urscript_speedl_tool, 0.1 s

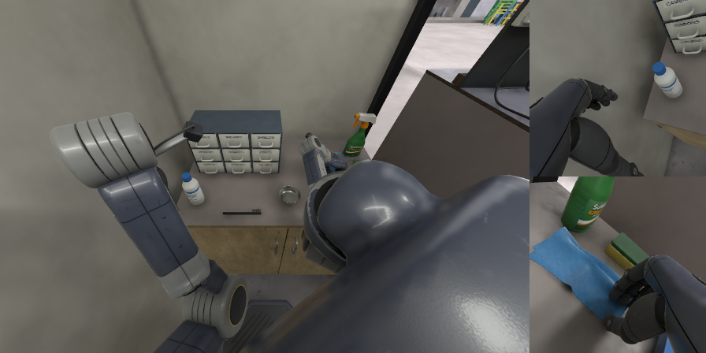R 319 593 568, 21 97 9, 97 -22 13, 17, tips 15 31 124, 21 63 125, 4 63 125, -12 64 122, -28 66 109. L -235 330 240, 0 100 0, 71 0 -71, 96, tips 15 12 123, 21 -106 124, 4 -106 125, -13 -107 122, -28 -104 102. Head -45 48. Camera 612, 0 75 67, 100 0 0

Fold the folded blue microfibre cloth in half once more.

speedl(in_tool([0.007, 0.020, 0.004, 0.00, 0.00, 0.00]), a=5) # right
rq_move(206) # right
set_thumb([0.000, 0.000, 0.000]) # right
set_index([0.000, 0.000, 0.000]) # right
set_middle([0.000, 0.000, 0.000]) # right
set_ring([0.000, 0.000, 0.000]) # right
set_little([0.000, 0.000, 0.000]) # right
speedl(in_tool([0.000, 0.000, 0.000, 0.00, 0.00, 0.00]), a=5) # left
rq_move(0) # left
set_thumb([0.000, 0.000, 0.000]) # left
set_index([0.000, 0.000, 0.000]) # left
set_middle([0.000, 0.000, 0.000]) # left
set_ring([0.000, 0.000, 0.000]) # left
set_little([0.000, 0.000, 0.000]) # left
set_head([0.00, 0.00])
